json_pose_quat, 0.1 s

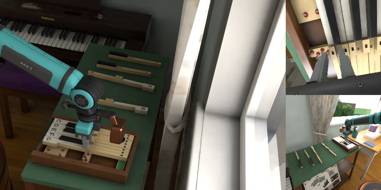R 646 -323 81, 0 0 -100, 37 93 1, 22. Camera 578 -1300 1137, 18 74 -65, 98 -17 9
{"arm": {"position": [0.646, -0.323, 0.081], "rotation": [0.001, 0.190, 0.982, 0.003], "gripper": 0.022}}

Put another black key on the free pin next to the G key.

{"arm": {"position": [0.653, -0.301, 0.092], "rotation": [0.001, 0.190, 0.982, 0.002], "gripper": 0.023}}
